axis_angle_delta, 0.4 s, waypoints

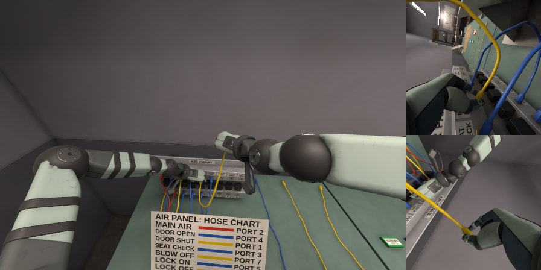R 500 -36 1301, 73 -19 -66, 37 92 14, 2, tips 14 29 104, 14 51 105, 6 38 52, -9 37 47. L 551 66 1032, 44 -11 -89, 1 99 -11, 2, tips 14 -30 105, 13 -52 105, 6 -38 53, -9 -36 47. Base. Camera 142 10 1598, 81 9 -58, 11 -99 0

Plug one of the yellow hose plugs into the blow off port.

right position: 0.0 0.0 0.0; gripper: 0.0; thumb: 0.1 1.0 -0.3; index: 0.1 -1.0 -0.3; middle: 0.0 0.0 0.0; ring: 0.0 0.0 0.0
left position: 0.2 0.1 0.3; rotation: 0.11 -0.99 0.05 5.1; gripper: 0.0; thumb: -0.1 -1.0 -0.3; index: 0.1 1.0 -0.3; middle: 0.0 0.1 0.1; ring: 0.0 0.0 0.0
base: 0.0 0.0 0.0
